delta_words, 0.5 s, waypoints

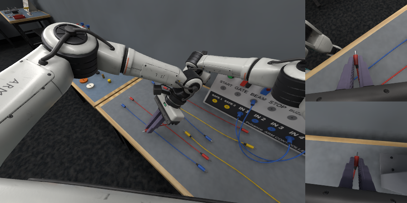R 280 454 525, 39 84 38, 70 0 -72, 12. L -14 436 218, -50 84 -19, -35 0 94, 11. Base. Head 6 49. Camera 507, 0 76 65, 100 0 0

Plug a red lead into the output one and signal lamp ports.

R left 41 up 26 near 53 tipnear 1 ccw 6 close 12 L left 38 up 37 away 40 cw 35 close 11 B500500500
